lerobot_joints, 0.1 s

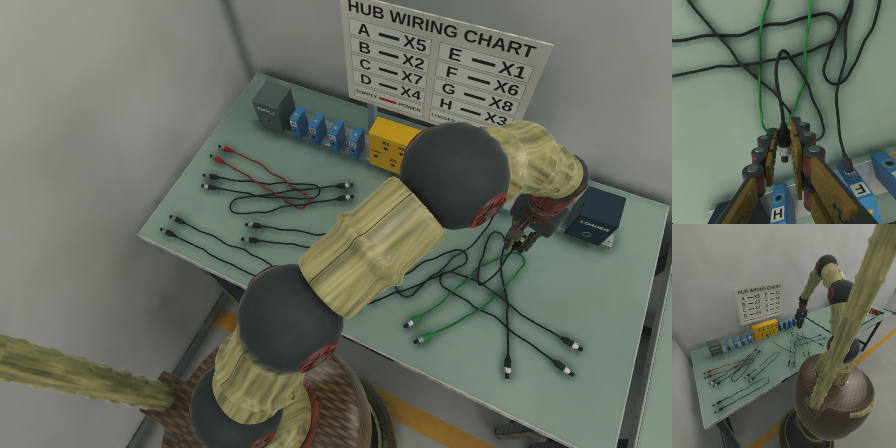R joints 29 35 26 79 0 41 -10, 599 -310 961, -1 0 -100, 32 95 0, 14. Torso joints 339. Base. Camera 76 -202 1923, 37 27 -89, 44 -89 -9
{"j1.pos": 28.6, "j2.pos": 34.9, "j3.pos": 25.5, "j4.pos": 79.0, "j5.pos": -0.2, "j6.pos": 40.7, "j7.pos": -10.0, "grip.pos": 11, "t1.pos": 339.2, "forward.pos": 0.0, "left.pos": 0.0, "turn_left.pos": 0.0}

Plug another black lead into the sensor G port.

{"j1.pos": 26.5, "j2.pos": 40.2, "j3.pos": 23.4, "j4.pos": 72.8, "j5.pos": 0.1, "j6.pos": 43.3, "j7.pos": -23.5, "grip.pos": 6, "t1.pos": 339.2, "forward.pos": 0.1, "left.pos": 0.0, "turn_left.pos": 0.0}
